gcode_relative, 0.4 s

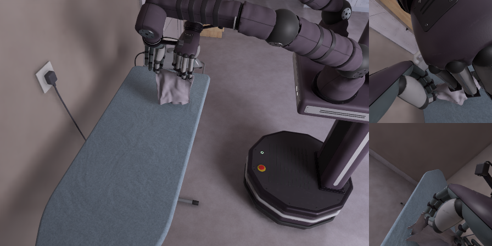R 606 314 1043, 5 8 -100, 8 99 8, 0, tips 15 39 137, 21 51 140, 4 50 139, -13 48 136, -28 50 121. L 729 306 1043, 14 6 -99, -11 99 5, 0, tips 16 -39 138, 21 -52 141, 4 -48 140, -13 -44 136, -28 -47 121. Camera 437 1115 1622, 16 -69 -71, -97 -22 -1

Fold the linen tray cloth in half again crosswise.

T1 G91 G1 X-1.7 Y24.4 Z0.6 A5.2 B-0.5 C-0.4 S0.0
T2 G91 G1 X-2.9 Y27.6 Z0.0 A5.7 B0.2 C1.2 S0.0
